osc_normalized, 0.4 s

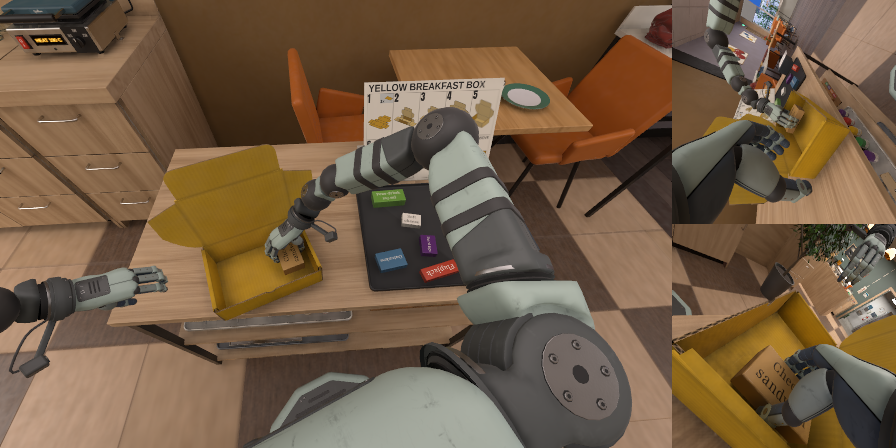R 490 -65 788, 0 0 -100, 1 100 0, 51, tips 13 7 105, 17 70 105, 3 70 105, -11 71 102. L 450 220 913, 26 -16 -95, 0 99 -17, 48, tips 13 -9 105, 18 -69 105, 3 -70 105, -10 -70 102. Base. Head -25 55. Camera 121 -30 1430, 52 -24 -82, -42 -91 0

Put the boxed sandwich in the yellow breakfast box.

[-0.002, -0.001, -0.124, 0.000, 0.000, 0.000, 0.10, 0.000, 0.000, 0.000, 0.000, 0.000, 0.000, 0.000, 0.000, 0.000, 0.000, 0.000, 0.000, 0.000, 0.000, 0.000, 0.000, 0.000, 0.000, -0.20, 0.000, 0.000, 0.000, 0.000, 0.000, 0.000, 0.000, 0.000, 0.000, 0.000, 0.000, 0.000, 0.000, 0.000, 0.000, 0.000, 0.000]
